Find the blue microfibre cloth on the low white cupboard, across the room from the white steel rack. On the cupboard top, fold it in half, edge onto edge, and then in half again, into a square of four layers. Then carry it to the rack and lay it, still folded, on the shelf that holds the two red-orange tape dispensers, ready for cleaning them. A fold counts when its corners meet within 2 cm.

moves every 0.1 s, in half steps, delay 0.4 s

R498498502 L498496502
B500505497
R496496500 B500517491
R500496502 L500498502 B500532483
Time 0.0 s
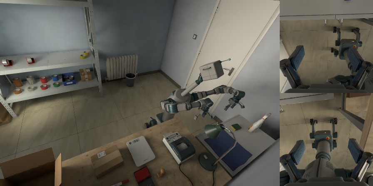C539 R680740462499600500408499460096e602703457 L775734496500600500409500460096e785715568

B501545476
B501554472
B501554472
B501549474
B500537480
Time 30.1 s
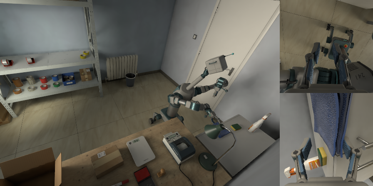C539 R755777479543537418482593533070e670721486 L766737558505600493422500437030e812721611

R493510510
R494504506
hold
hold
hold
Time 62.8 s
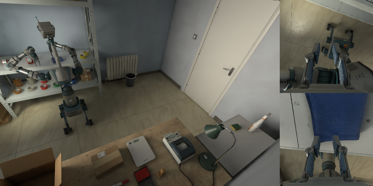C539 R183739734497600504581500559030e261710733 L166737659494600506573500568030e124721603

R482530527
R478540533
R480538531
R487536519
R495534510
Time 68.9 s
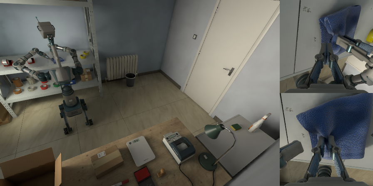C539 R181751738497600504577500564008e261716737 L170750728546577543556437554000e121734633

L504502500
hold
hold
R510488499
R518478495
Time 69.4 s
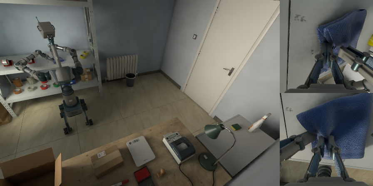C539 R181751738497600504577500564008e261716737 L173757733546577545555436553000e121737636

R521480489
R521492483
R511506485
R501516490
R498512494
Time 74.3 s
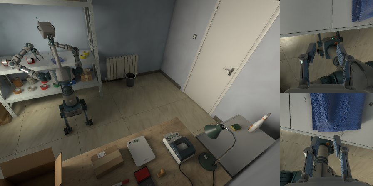C539 R195736722496600504572500569034e272707736 L161733689521597515589475537050e123724619

L507508518507494490500
L508518534513488479500
L506524542517486475500
L509524544517486475500
L508522542517486475500e489530489
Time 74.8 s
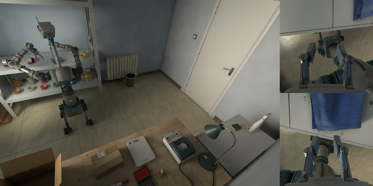C539 R196736721496600504572500569034e272707737 L161734689521597514589475537050e123724619

R504496500 L508522542518486473500
L508522542518484473500
L508522542516484473500
L508522542516486473500
L506522542518486473500
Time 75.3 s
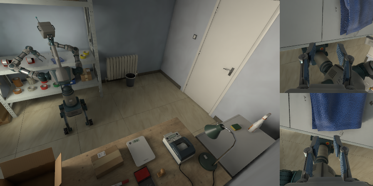C539 R196736721496600504572500569034e272708737 L162741701540586532575449543050e120732617

L506522542519484475500
L508522542517484475500
L506520542517484475500
L506518538517486477500
L505510522511492485500e498516494
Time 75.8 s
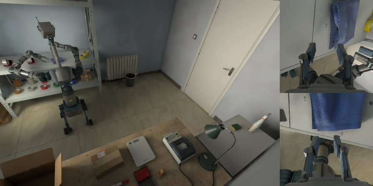C539 R196736722496600504572500569034e272708737 L163748713553567551553426542050e117741613

L502502506
hold
hold
R502500506500514500516 L505484480492502506500
R501502514500530500500 L508468459487506513500
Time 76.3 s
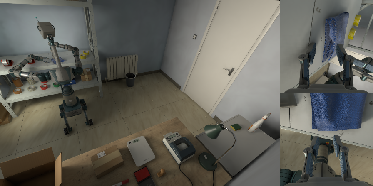C539 R195736722496600504572500569034e272708737 L164753721558551564534414538050e116748611

R501500514500536500500 L509458451485508517500
R501502514500536500500 L507462452483508517500
R501502516498536500500 L507470453487510517500
R503502516498536500500 L507478455491514519500
R503502516500536500500e498496496 L510486457493516518500
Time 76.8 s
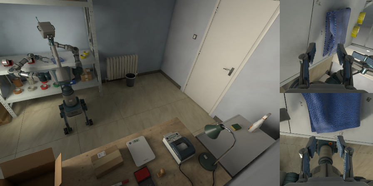C539 R195737724497600505581500558050e272707737 L165749716556558559540418542050e116746610

R501502514502536500500 L510490461495518518500
R501502514500536500500 L508492461497518518500
R501504516500536500500 L508496463497518516500
R501502516500536502500 L508496463497518516500
R501500514500534502500 L508496463497518518500e504486496
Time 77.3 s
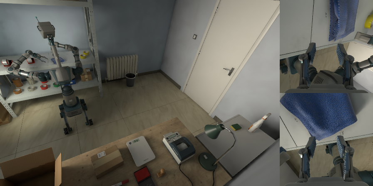C539 R195738728499600505596500527050e272706736 L166744704551572547558430543050e117740610

R503502516500534500500 L508496461497518518500e504486494
R503502516500536500500 L508494461497518516500e502494502
R501502514500536500500 L508494463497518516500e500498502
R501502514500536500500 L508496463497518518500e502492502
R501502514500534500500 L508496463497518518500
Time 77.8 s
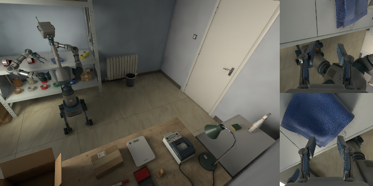C539 R194740732500600505600500493050e272706735 L168743693546581537575442533050e118738608

R503502516500534500500 L508496463497518518500
R501504516500536500500 L506496464497518516500
R501504516500536502500 L506496464497518516500
R501502514502536502500 L508494463497518518500
R503502516500534500500e490498493 L510494463497518518500
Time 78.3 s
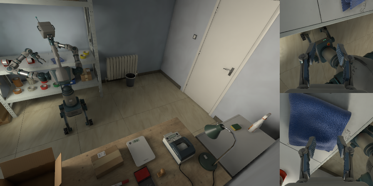C539 R194741737502600504591500460050e271705735 L169743683538588528588456520050e119735606

R499510518500530500500e488504497 L508496463497516516500
R495520520500526500500e486514505 L506496466497516516500
R493536518500516500500 L504496472497514514500
R495546516 L507496478499512512500
R499544510 L505496482498508508500
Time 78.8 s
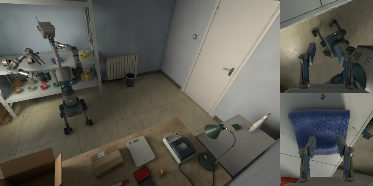C539 R194743742504600503573500431050e271705734 L170743673527594521596471505050e119734606

R502534504 L505496486498506506500
R502516500 L506496492
hold
hold
hold
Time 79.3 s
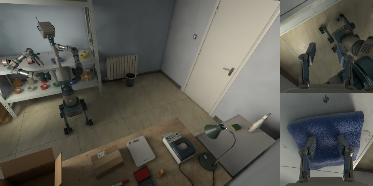C539 R192754746504600503566499425050e269709737 L171742667519597517598482495050e120732604

hold
R502500496500486500500
R502500492500472500500
R501498490500468500500
R501498490500466502500
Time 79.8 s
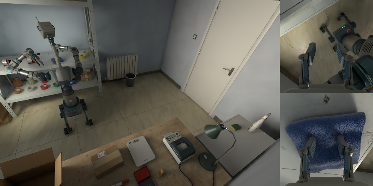C539 R192755746504600503566500425050e270710738 L171742666518597517598483494050e120732604

R501500490500466502500 L502496498
R501498488500466500500
R499498488500466500500e492504498
R499500490500466500500
R501498490502468500500
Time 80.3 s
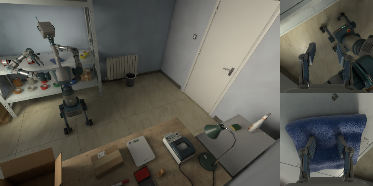C539 R191755744503600504581500441050e270711738 L171742666518597517598483494050e120732604

R501498490500468500500
R501498488500466500500
R501498488500466500500
R505498482500466500500
R507500476500466502500
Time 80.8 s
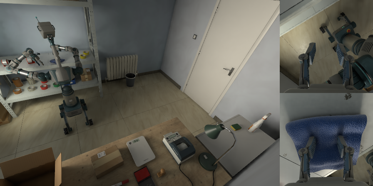C539 R190755741502600505596500472050e270711739 L171742666518597517598483494050e120732604

R510500469500468502500
R512498463500468500500
R514498457500468500500e502498500
R515500455500468500500
R515498455500466500500
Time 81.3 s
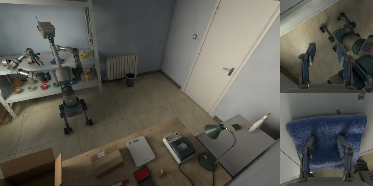C539 R191755737499600506600501504050e271713740 L171742666518597517598483494050e120732604

R514498457498468500500
R512500459498472498500
R510500465500476498500
R507498480500486500500
R506498492
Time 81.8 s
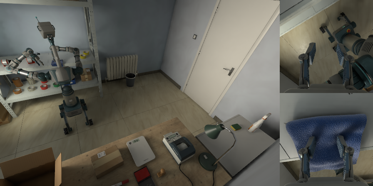C539 R194755725498600506594500534050e273712740 L171742666518597517598483494050e120732604

hold
R502500500498500500500
hold
hold
hold
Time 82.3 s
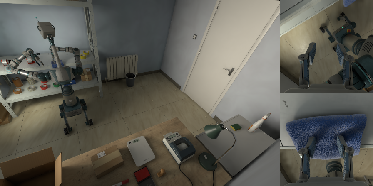C539 R196755719497600505588500547050e273712740 L171742666518597517598483494050e120732604

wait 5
R504498502
R504498504 B499500502
R506500508500502500500 B498500505
R511500511500504500500 B497501506
R513498515500504500500 B496501508
R513498521500504500500 B495501510
R515498523500506500500 B494501512
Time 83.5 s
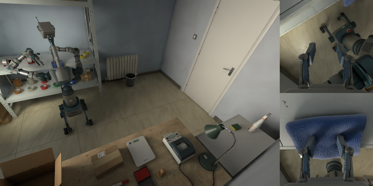C539 R195755720497600504588500547050e273712740 L171742666518597517598483494050e120732604

R518500527500506500500e516502507 B493502514
R520500531500506500500 B492502515
R520498533500508500500 B491502516
R522498535500508500500 B491502518
R526498537502508500500 B491502520
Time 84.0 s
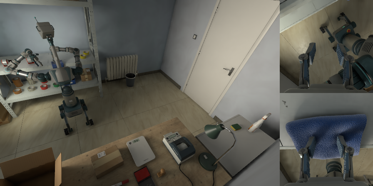C539 R196755720498600504588500547050e273713740 L170742660517597517598483498050e121732597

R526500541502508500500 B490502521
R527500543500508502500 B489502521
R528498542500510502500 B489502522
R529498544500510500500 B488502523
R527500545500510500500 B488502523
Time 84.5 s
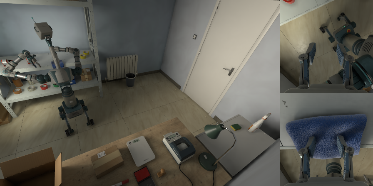C539 R196755720498600505588500547050e273714739 L170742649516597518598483504050e125732583

R529498544500510500500e527504510 B488502524
R531498546500510500500 B488502524
R531498546500510500500 B488502523
R529500544500510500500 B488503523
R529500544500510500500 B489503523
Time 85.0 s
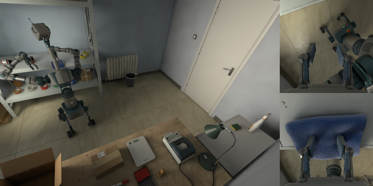C539 R196755720497600504588501547050e274716738 L170742635515597520598483513050e131732565

R527498543502508500500 B489502523
R527498543502508500500 B489502522
R526500541500508500500 B489502521
R524500539500508500500 B490502520
R522500535500508500500e516506507 B491502519
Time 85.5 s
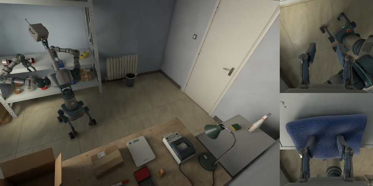C539 R196755720497600504589501546050e274718736 L172742620513597521596483521050e139732547

R522498533500508500500e518502505 B491502517
R520498531500506500500 B492501516
R520498527500506500500 B493501515
R515500525500506500500 B494501513
R513500521 B494501511
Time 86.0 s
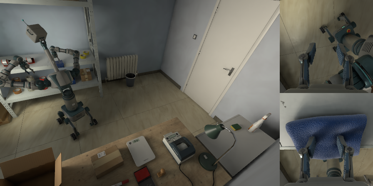C539 R196755720497600504588500547050e274720735 L174742607511597522594483529050e148732532

R513498517500504500500 B495501509
R511498513 B496501507
R507500512 B497501506
hold
R504498502 B500500501
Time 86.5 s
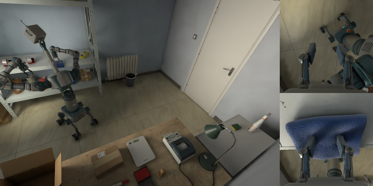C539 R196755720498600504588500547050e274721733 L176742599510597523592483534050e154732522

hold
R502500500500502502500
hold
R502498500500500500500
hold
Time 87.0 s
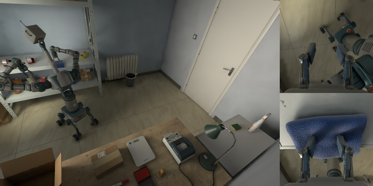C539 R196755720498600504588500547050e274722733 L177742596509597523592483536050e156732519

hold
R502498500
hold
R502498500 L502498504500498500510
L508504528504488496500
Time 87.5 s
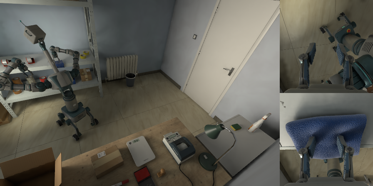C539 R196755720498600505589500546050e274722733 L177742596509597523592483536050e156732519

L513510557507476490500
L516514571509470487500
L516514575511468487500
L516514573513470487500e488494531
L516514573513470485500e490492531
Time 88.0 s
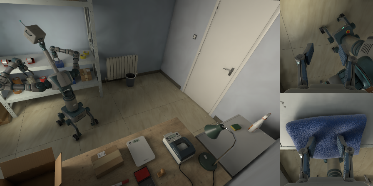C539 R196755720498600505589500546050e274722733 L178743599510597524590481539060e156732520

L516514573513468485500e490492533
L514514573513468487500
L514514573511468487500
L516514573511468487500
L516512573513468487500
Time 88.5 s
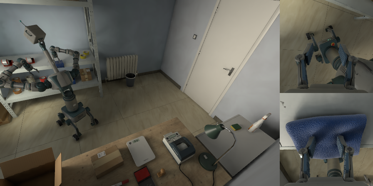C539 R196755720498600505589500546050e274722733 L181748619513592536573466560060e152729530

L514512571513468487500
L514514571513468487500e495490546
L514514571513470487500e499486550
L514514571513470487500e499488552
L516514571513468487500
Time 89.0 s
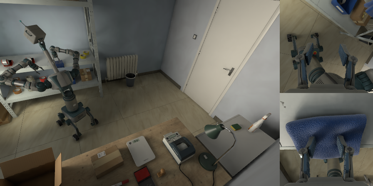C539 R196755720498600505589500546050e274722733 L185752639512587548547452574060e149726541

L518512567513468487500
L520510561515468489500
L521508555522472495500
L527506549528478502500
L532506540530482506500
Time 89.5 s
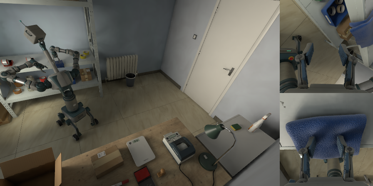C539 R196755720498600505589500546050e274722733 L188757658506580559517441579060e149722556

L534504536532482506500e505498548
L536504534532482506500e505506560
L536504534532482506500e508516574
L536506534532482506500e513518581
L536504532532482506500
